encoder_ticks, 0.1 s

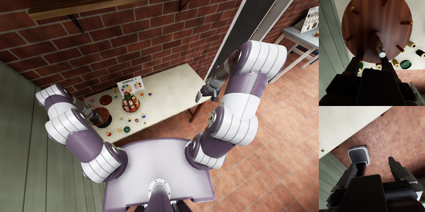R joints 25 16 24 105 0 36 -25, 385 -339 1132, 0 0 -100, 0 -100 0, 94. L joints 38 55 27 77 0 21 -30, 395 449 918, 0 0 -100, 13 -99 0, 60. Torso joints 880. Base. Camera 10 -5 1740, 51 -5 -86, -10 -100 0
2333,2229,2318,3242,2048,2452,1763,94,2479,2676,2350,2924,2047,2290,1702,60,880,0,0,2048

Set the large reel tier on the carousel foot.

2333,2229,2318,3241,2048,2452,1763,94,2480,2738,2354,2881,2049,2262,1699,48,880,0,0,2048
